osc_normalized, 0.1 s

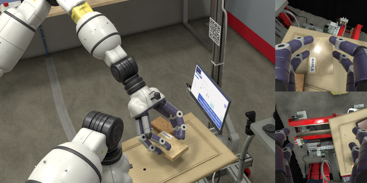R 675 -80 193, 0 0 -100, -35 94 0, 202, tips 29 -117 235, 29 116 235, -29 116 235, -29 -116 235. L 823 260 134, 55 -47 -69, -66 -75 -1, 50, tips 29 38 234, 29 -37 234, -29 -54 238, -29 54 238. Camera 900 -724 1180, -15 77 -62, 99 13 -8

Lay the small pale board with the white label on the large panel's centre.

[0.000, 0.000, 0.000, 0.000, 0.000, 0.000, -1.00, 0.000, 0.000, 0.000, 0.000, 0.000, 0.000, 0.000, 0.000, 0.000, 0.000, 0.000, 0.000, -0.079, -0.017, -0.034, 0.000, 0.000, 0.000, 0.50, 0.000, 0.000, 0.000, 0.000, 0.000, 0.000, 0.000, 0.000, 0.000, 0.000, 0.000, 0.000]
